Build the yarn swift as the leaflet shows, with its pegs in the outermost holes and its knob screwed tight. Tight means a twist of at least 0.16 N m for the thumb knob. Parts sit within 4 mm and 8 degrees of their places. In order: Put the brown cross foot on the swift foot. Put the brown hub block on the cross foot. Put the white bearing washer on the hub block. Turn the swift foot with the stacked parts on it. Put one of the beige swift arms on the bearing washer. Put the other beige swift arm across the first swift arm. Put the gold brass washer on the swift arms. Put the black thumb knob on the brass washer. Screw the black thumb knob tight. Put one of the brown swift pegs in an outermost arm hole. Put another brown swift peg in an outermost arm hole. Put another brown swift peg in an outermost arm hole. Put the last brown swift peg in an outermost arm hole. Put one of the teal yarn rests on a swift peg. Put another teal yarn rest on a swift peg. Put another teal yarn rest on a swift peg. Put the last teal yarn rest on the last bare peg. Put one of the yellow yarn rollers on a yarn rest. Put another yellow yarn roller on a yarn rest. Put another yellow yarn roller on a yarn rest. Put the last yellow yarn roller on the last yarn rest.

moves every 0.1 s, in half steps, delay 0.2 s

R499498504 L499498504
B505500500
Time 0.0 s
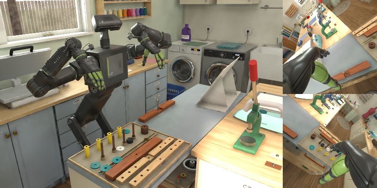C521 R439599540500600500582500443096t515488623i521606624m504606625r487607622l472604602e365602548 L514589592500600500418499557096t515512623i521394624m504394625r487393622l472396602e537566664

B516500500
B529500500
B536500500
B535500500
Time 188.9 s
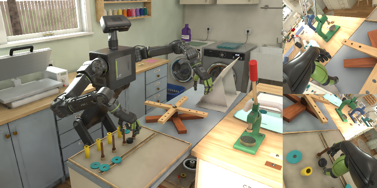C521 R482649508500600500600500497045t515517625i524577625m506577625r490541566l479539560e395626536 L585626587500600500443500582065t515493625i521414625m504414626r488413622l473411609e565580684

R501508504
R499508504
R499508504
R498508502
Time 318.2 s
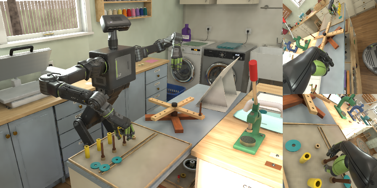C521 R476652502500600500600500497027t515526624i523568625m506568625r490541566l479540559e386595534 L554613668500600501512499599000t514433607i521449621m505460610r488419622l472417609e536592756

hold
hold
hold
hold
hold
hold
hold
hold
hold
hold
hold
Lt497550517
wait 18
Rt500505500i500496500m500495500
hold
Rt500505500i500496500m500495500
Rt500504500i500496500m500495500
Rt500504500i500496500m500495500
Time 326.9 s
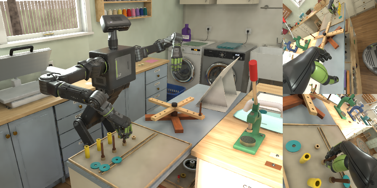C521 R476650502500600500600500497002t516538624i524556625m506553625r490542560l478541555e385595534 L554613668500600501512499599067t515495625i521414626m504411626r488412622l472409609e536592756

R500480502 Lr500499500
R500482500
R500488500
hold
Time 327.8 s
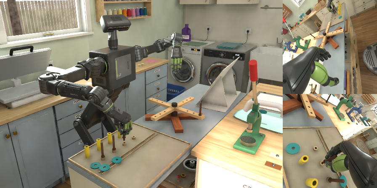C521 R476645502500600500600500497002t516538624i524556625m506553625r490542560l478541555e385594534 L554613668500600501512499599072t515497624i521410625m504410626r488409621l472407608e536592756

R501458504500500502500
R514452514
R532454525
R548462539
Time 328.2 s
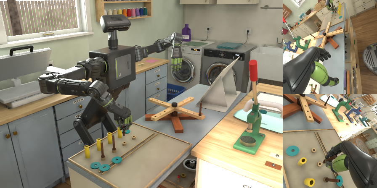C521 R477638502500600500600500497002t516538624i524556625m506553625r490542560l478541555e385594534 L554613668500600501512499599072t515497624i521410625m504410626r488409621l472407608e536592756

R560474549e538500482 Le500500498
R562480551
R560480551
R558484552
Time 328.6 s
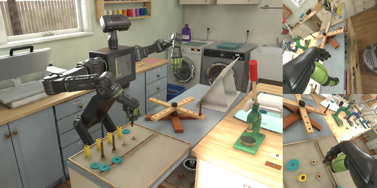C521 R488631511500600500600500497002t516538624i524556625m506553625r490542560l478541555e392594531 L554613668500600501512499599072t515497624i521410625m504410626r488409621l472407608e536592756

R560482549
R560482551
R561484553
R559486556
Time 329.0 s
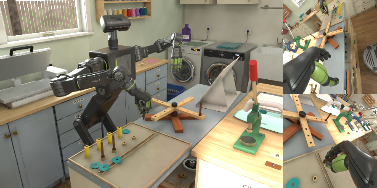C521 R502627522499600500600501497002t516538624i524556625m506553625r490542560l478541555e403595526 L555613668500600501512499599072t515497624i521410625m504410626r488409621l472407608e536592756

R557490558e561492489
R555492558
R553492557
R550494559
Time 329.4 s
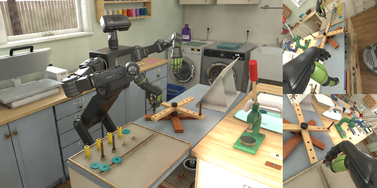C521 R515625535499600500600501497002t516538624i524556625m506553625r490542560l478541555e417594524 L555613668499600501512499599072t515497624i521410625m504410626r488409621l472407608e536592756

R548498563
R548500563
R548500563
R548500563
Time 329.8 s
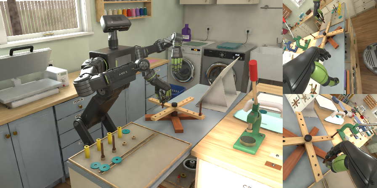C521 R525624546499600500600501497002t516538624i524556625m506553625r490542560l478541555e431594523 L555613668499600501512499599072t515497624i521410625m504410626r488409621l472407608e536592756

R548502565e569492516
R550500565
R550498563
R548500561
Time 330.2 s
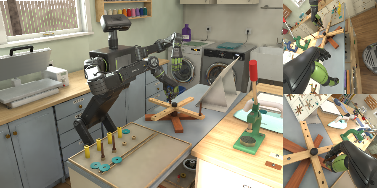C521 R538625562499600500600501497001t516538624i524556625m506553625r490542560l478541555e447593526 L555613668499600501512500599072t515497624i521410625m504410626r488409621l472407608e536592756

R548500560
R548500560e564492535
R550502561
R550502561
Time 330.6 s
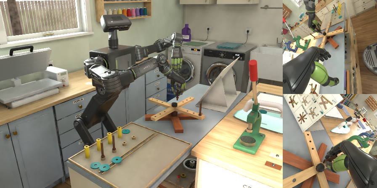C521 R550626576499600500600501497001t516538624i524556625m506553625r490542560l478541555e462592532 L555613668499600501512500599072t515497624i521410625m504410626r488409621l472407608e535591756

R548498561
R548500561
R548500560
R543506556e548494551
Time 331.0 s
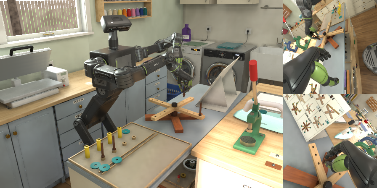C521 R562626590499600500600501497001t516538624i524556625m506553625r490542560l478541555e477591542 L555613668499600500512500599072t515497624i521410625m504410626r488409621l472407608e536592756

R538516551
R526524537
R515528520
R507522509
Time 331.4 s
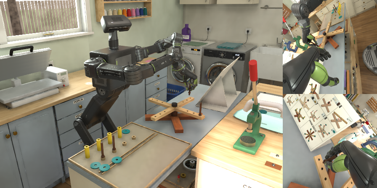C521 R572629602499600500600501497001t516538624i524556625m506553625r490542560l478541555e487590553 L555613668499600500512500599072t515497624i521410625m504410626r488409621l472407608e536592756

R503512506
hold
hold
hold
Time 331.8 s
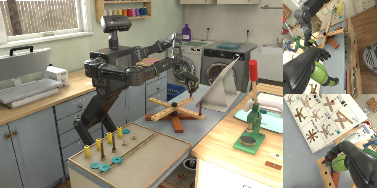C521 R574634604499600500600501497001t516538624i524556625m506553625r490542560l478541555e490593556 L555613668499600501512500599072t515497624i521410625m504410626r488409621l472407608e536592756

hold
hold
R495496497
hold
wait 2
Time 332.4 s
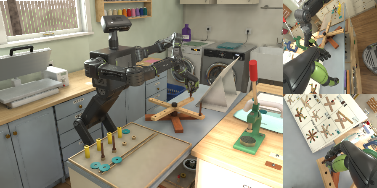C521 R574633604499600500600501497001t516538624i524556625m506553625r490542560l478541555e490593556 L555613668499600500512500599072t515497624i521410625m504410626r488409621l472407608e536592756

R496498499502500500500
R496500499504500497500
R493500497503500495500
R493500497505498495500
R496502499
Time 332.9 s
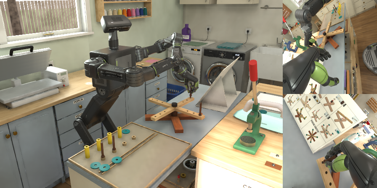C521 R573634604501600502600499497001t516538624i524556625m506553625r490542560l478541555e489594555 L555613668499600500512500599072t515497624i521410625m504410626r488409621l472407608e536592756

R498504498
R500506500
R500506502
R498506502
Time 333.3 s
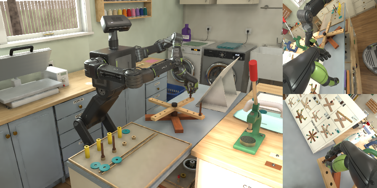C521 R573635604502600504600498498001t516538624i524556625m506553625r490542560l478541555e488595554 L555613668499600500512500599072t515497624i521410625m504410626r488409621l472407608e536592756

R496506501
R496506499
R498506498
R498504498
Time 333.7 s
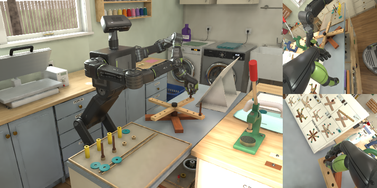C521 R573637604502600504600498498001t516538624i524556625m506553625r490542560l478541555e488596554 L555613668499600500512500599072t515497624i521410625m504410626r488409621l472407608e536592756

R498504498
hold
hold
hold
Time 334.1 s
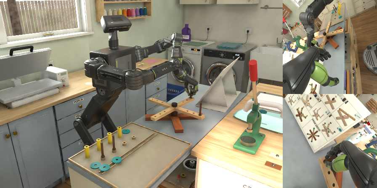C521 R574638604502600504600498498001t516538624i524556625m506553625r490542560l478541555e488597554 L555613668499600500512500599072t515497624i521410625m504410626r488409621l472407608e536592756

Rt500502500i499499500m500499500
Rt500501500i500499500m500499500
Rt500498500i500502500m500502500
Rt500496500i500504500m500505500
Rt500489500i501511500m500514500r500500501l500500501
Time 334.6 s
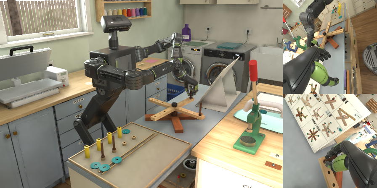C521 R574638604502600504600498498002t516537625i524556626m506553626r490542560l478541555e488598554 L555613668499600500512500599072t515497624i521410625m504410626r488409621l472407608e536592756

Rt500489500i500511500m500514500r500499503l500499502
Rt499493500i500507500m500509500r500498503l501498503
Rr500499503l501499503
Rl500500502
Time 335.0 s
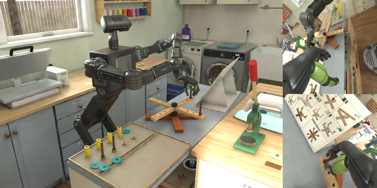C521 R574638604502600504600498498025t516527625i524567626m506567625r490541562l478540557e488598554 L555613668499600500512500599072t515497624i521410625m504410626r488409621l472407608e536592756

Rr500500502
Rl500500501
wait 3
R496490501
R496480501
R496464501
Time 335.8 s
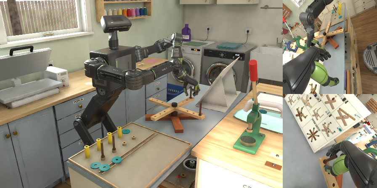C521 R574638604502600504600498498027t515526625i524568626m506568625r490540566l479539560e488598554 L555613668499600500512500599072t515497624i521410625m504410626r488409621l472407608e536592756

R496452499e502470502
R496436499
R495422495
R484424486
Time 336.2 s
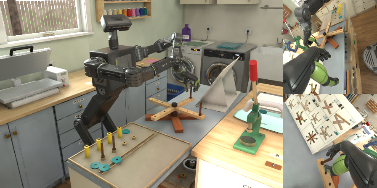C521 R573629604502600504600498498027t515526625i524568626m506568625r490540566l479539560e488594554 L555613668499600500512500599072t515497624i521410625m504410626r488409621l472407608e536592756

R472428474
R457456454
R442486440e449496447
R437502435
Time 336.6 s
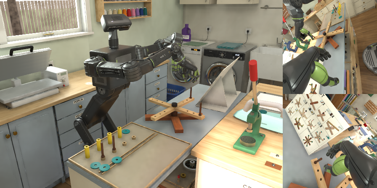C521 R569614600503600504600498498027t515526625i524568626m506568625r490540566l479539560e486586552 L555613668499600500512500599072t515497624i521410625m504410626r488409621l472407608e535591756

R438504437
R440502436498500502500
R439502434
R440502436
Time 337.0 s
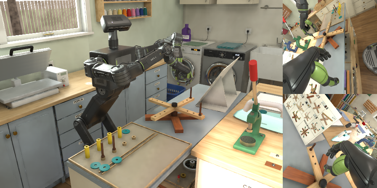C521 R556615585502600503600498498027t515526625i524568626m506568625r490540566l479539560e474587540 L555613668499600500512500599072t515497624i521410625m504410626r488409621l472407608e536592756

R440504438e432506464
R438502439
R438502437
R438504437
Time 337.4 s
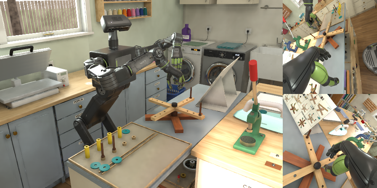C521 R543616571502600503600498497027t515526625i524568626m506568625r490540566l479539560e459589530 L555613668499600500512500599072t515497624i521410625m504410626r488409621l472407608e536592756

R440506436498500502500
R440504436
R440502436
R440504436e424502493
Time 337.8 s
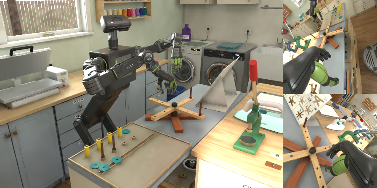C521 R530617557502600502600499497027t515526625i524568626m506568625r490540566l479539560e442592525 L555613668499600500512500599072t515497624i521410625m504410626r488409621l472407608e536592756

R440504436
R437504435
R437504435498502502500
R440500436
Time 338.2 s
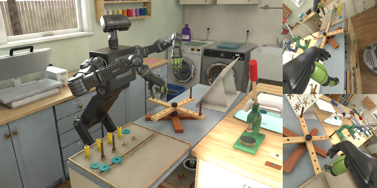C521 R517618543501600502600499498027t515526625i524568626m506568625r490540566l479539560e424593523 L555613668499600500512500599072t515497624i521410625m504410626r488409621l472407608e536592756

R440500440
R438500439
R438500437
R440502438
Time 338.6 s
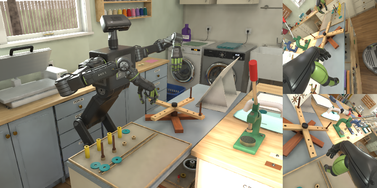C521 R505619531501600501600500497027t515526625i524568626m506568625r490540566l479539560e409594525 L555613668499600501512500599072t515497624i521410625m504410626r488409621l472407608e536592756

R440504438
R442504438498500500500
R444504438
R442506438
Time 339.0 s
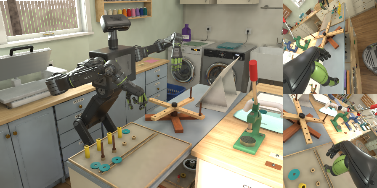C521 R490620515501600501600499497027t515526625i524568626m506568625r490540566l479539560e397594528 L555613668499600501512500599072t515497624i521410625m504410626r488409621l472407608e536592756

R440510440
R440512440
R440518440498500502500
R445526444
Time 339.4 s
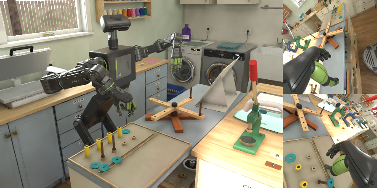C521 R479621503501600501600499497027t515526625i524568626m506568625r490540566l479539560e390593532 L554613668499600501512500599072t515497624i521410625m504410626r488409621l472407608e536592756

R452540449
R471560466500500500500
R487576484
R495576497
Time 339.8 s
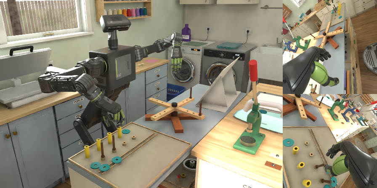C521 R466629489500600500600500497027t515526625i524568626m506568625r490540566l479539560e386593534 L554613668500600501512500599072t515497624i521410625m504410626r488409621l472407608e536592756

R498570502
R501558504
R500544502
R500528502
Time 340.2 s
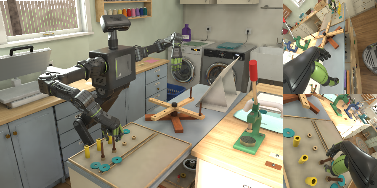C521 R465646488500600501600500497027t515526625i524568626m506568625r490540566l479539560e385594534 L554613668500600501512499599072t515497624i521410625m504410626r488409621l472407608e536592756

R500516502
R500506502
hold
hold
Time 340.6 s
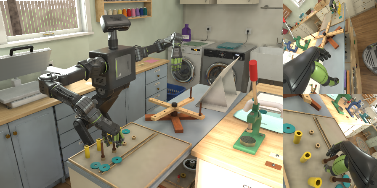C521 R465652488500600500600500497027t515526625i524568626m506568625r490540566l479539560e385594534 L554613668500600501512499599072t515497624i521410625m504410626r488409621l472407608e536592756

hold
hold
R502498502
R503498504
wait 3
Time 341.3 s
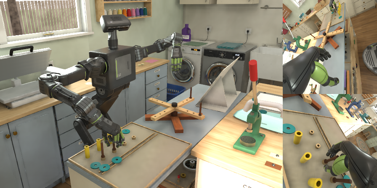C521 R465652488500600500600500497027t515526625i524568626m506568625r490540566l479539560e385594534 L554613668500600501512499599072t515497624i521410625m504410626r488409621l472407608e536592756

R502496500t500506500i500494500m500495500
hold
R502496500t500506500i500494500m500495500
Rt500505500i500494500m500495500
Rt500505500i500494500m500495500
Rt500505500i499494500m500495500
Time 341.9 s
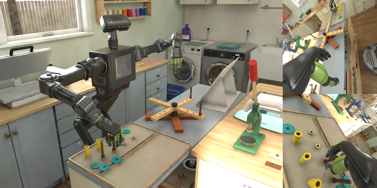C521 R465652488500600500600500497016t515531625i524562626m506563625r490540566l479539560e385595534 L554613668500600501512499599072t515497624i521410625m504410626r488409621l472407608e536592756

Rt500505500i499493500m500495500
Rt500505500i500494500m500495500
Rt500501499i500495499
Rt500506498i499497498m500498498r500500499l500500499
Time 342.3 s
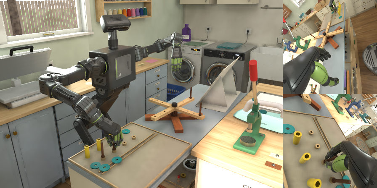C521 R466652488500600500600500497004t515537625i524555626m506558626r490540566l479539560e385595534 L554613668500600501512499599072t515497624i521410625m504410626r488409621l472407608e536592756

Ri499499499r500501498l500500498
Rt501508498i500499499m500497498r500500497l501500497
Rr500500497
Rt501506498i499497499r500501497l500501498
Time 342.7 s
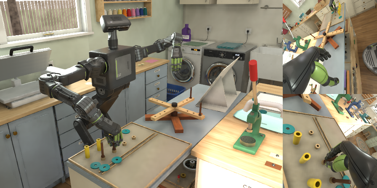C521 R466652488500600500600500497001t515538625i524552625m506557625r490540565l478539559e385595534 L554613668500600501512499599072t515497624i521410625m504410626r488409621l472407608e536592756

hold
R500494500
R500492500
R500488502
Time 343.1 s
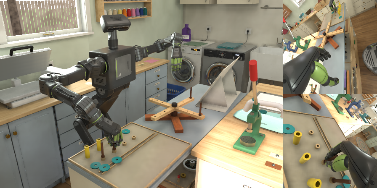C521 R465652488500600500600500497001t515539624i524552626m507557625r490541561l479540556e385595534 L554613668500600501512499599072t515497624i521410625m504410626r488409621l472407608e536592756

R501484504
R500482502
R500482500
R500482500
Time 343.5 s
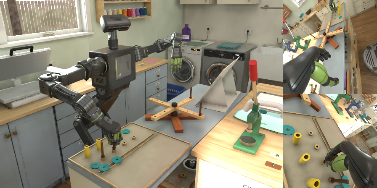C521 R466650488500600500600500497001t515539624i524552626m507557625r490541561l478540556e385594534 L554613668500600501512499599072t515497624i521410625m504410626r488409621l472407608e536592756

R502482502
hold
R500496502
hold
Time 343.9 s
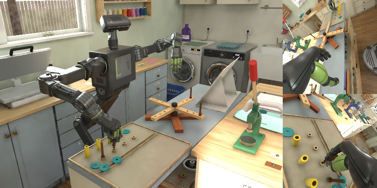C521 R466646488500600500600500497001t515539624i524552626m507557625r490541561l478540556e385594534 L554613668500600501512499599072t515497624i521410625m504410626r488409621l472407608e536592756

hold
R500490502
R498480502
R498466502
R503454504
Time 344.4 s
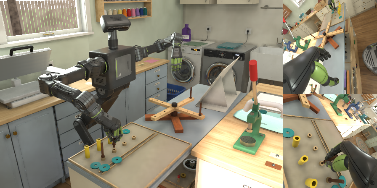C521 R466645488500600500600500497001t515539624i524552626m507557625r490541561l478540556e385594534 L554613668500600501512499599072t515497624i521410625m504410626r488409621l472407608e536592756

R509448519500498500500
R518450538500494502500
R523466555500492502500
R527480569500490500500
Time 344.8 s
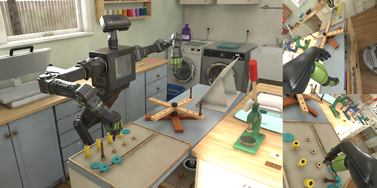C521 R466636490500600500600500497001t515539624i524552626m507557625r490541561l478540556e385593534 L554613668500600501512499599072t515497624i521410625m504410626r488409621l472407608e536592756

R526488575500490500500
R528488577500490500500
R530488574500490500500
R532488574502488500500
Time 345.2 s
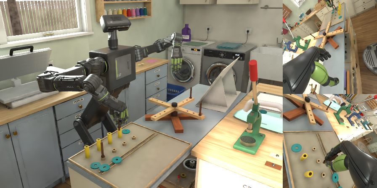C521 R472631503499600500600501504001t515539624i524552626m507557625r490541561l478540556e383592535 L554613668500600501512499599072t515497624i521410625m504410626r488409621l472407608e536592756

R532488576502488500500
R532488576500490500500
R530490576500490500500
R530490576502490500500
